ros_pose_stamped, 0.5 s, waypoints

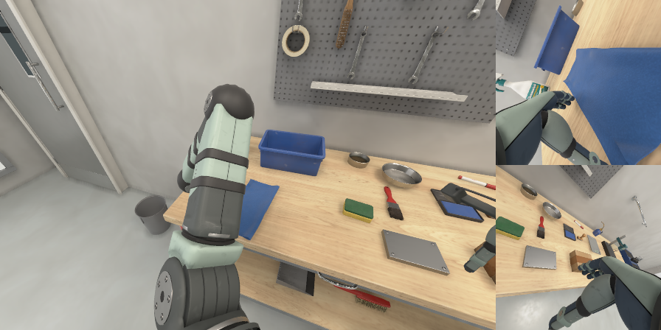R 529 56 266, 0 0 -100, 100 0 0, 81, tips 13 -10 103, 18 89 104, 3 90 105, -11 90 102. L 222 547 21, -7 17 -98, -84 -54 -3, 81, tips 13 22 97, 18 -100 97, 3 -102 98, -10 -102 95. Camera 91 81 582, 35 72 -60, 90 -43 0
right_pose: {position: {x: 0.5293, y: 0.0559, z: 0.2661}, orientation: {x: -0.707, y: -0.707, z: 0.002, w: 0.000}}
right_gripper: {position: 0.0806}
right_thumb: {thumb_x: 0.0125, thumb_y: -0.0103, thumb_z: 0.1033}
right_index: {index_x: 0.0178, index_y: 0.0890, index_z: 0.1043}
right_middle: {middle_x: 0.0033, middle_y: 0.0896, middle_z: 0.1053}
right_ring: {ring_x: -0.0106, ring_y: 0.0899, ring_z: 0.1022}
left_pose: {position: {x: 0.2218, y: 0.5468, z: 0.0209}, orientation: {x: -0.876, y: 0.474, z: 0.073, w: 0.059}}
left_gripper: {position: 0.0806}
left_thumb: {thumb_x: 0.0125, thumb_y: 0.0219, thumb_z: 0.0969}
left_index: {index_x: 0.0177, index_y: -0.1005, index_z: 0.0970}
left_middle: {middle_x: 0.0035, middle_y: -0.1017, middle_z: 0.0983}
left_ring: {ring_x: -0.0103, ring_y: -0.1021, ring_z: 0.0945}

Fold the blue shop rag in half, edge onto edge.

right_pose: {position: {x: 0.5289, y: 0.0563, z: 0.2663}, orientation: {x: -0.707, y: -0.707, z: 0.002, w: 0.000}}
left_pose: {position: {x: 0.2217, y: 0.5474, z: 0.0010}, orientation: {x: -0.876, y: 0.472, z: 0.074, w: 0.062}}
left_thumb: {thumb_x: 0.0125, thumb_y: 0.0242, thumb_z: 0.0957}
left_index: {index_x: 0.0175, index_y: -0.1027, index_z: 0.0957}
left_middle: {middle_x: 0.0035, middle_y: -0.1038, middle_z: 0.0973}
left_ring: {ring_x: -0.0103, ring_y: -0.1041, ring_z: 0.0935}
